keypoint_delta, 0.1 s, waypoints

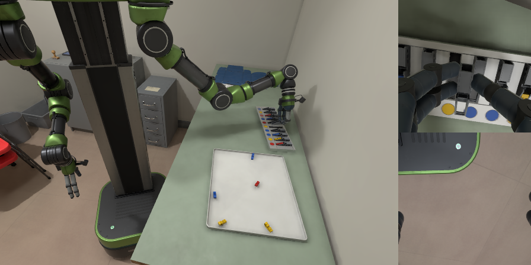R -565 824 621, 7 99 -14, 33 -15 -93, 126, tips 0 -75 146, 12 74 147, -12 74 147. L 456 584 865, 12 99 4, 1 4 -100, 10, tips 0 15 145, 12 -13 146, -12 -13 147. Base. Camera 1476, 2 62 79, 100 -3 0

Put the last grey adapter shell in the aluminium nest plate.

R499500499502502499501500500t500500500i500500500m500500500 L509517510489501512491502492t500493498i500506498m500506498 B500500500
